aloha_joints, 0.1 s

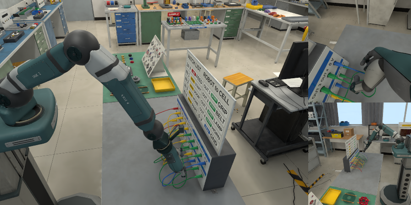R joints 27 52 98 1 91, 632 -259 198, 63 35 -69, -12 -83 -54, 23, tips 16 20 107, 16 73 108, 7 44 74. Torso joints 822. Base. Camera 333 -722 889, 27 77 -58, 95 -32 1
[0.478, 0.908, 1.712, 0.016, 1.596, 0.24, 0.016, 0.020, 0.107, 0.016, 0.073, 0.108, 0.007, 0.044, 0.074, 0.822, 0.000, 0.000, 0.000]

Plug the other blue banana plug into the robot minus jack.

[0.467, 0.820, 1.915, -0.124, 1.586, 0.25, 0.017, 0.020, 0.106, 0.016, 0.073, 0.108, 0.007, 0.044, 0.073, 0.822, 0.000, 0.000, 0.000]
